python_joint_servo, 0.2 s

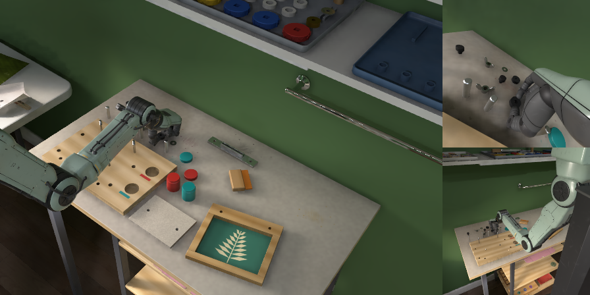R joints -18 20 79 2 -60 5, 691 232 2, 1 9 -100, 97 24 3, 10, tips 23 35 128, 24 76 131, 8 53 77, -13 51 69. Torso joints 780. Base. Camera 19 -813 1148, 48 54 -69, 77 -63 5
arm.servo_j([-0.317, 0.357, 1.377, 0.031, -1.055, 0.095])
arm.gripper.move(0.010)
arm.move_thumb(0.023, 0.035, 0.128)
arm.move_index(0.024, 0.076, 0.131)
arm.move_middle(0.008, 0.053, 0.077)
arm.move_ring(-0.013, 0.051, 0.069)
torso.move(0.780)
base.move(0.000, 0.000, 0.000)

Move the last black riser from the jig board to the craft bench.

arm.servo_j([-0.319, 0.352, 1.367, 0.028, -1.033, 0.097])
arm.gripper.move(0.000)
arm.move_thumb(0.023, 0.037, 0.127)
arm.move_index(0.025, 0.071, 0.129)
arm.move_middle(0.008, 0.054, 0.077)
arm.move_ring(-0.013, 0.052, 0.068)
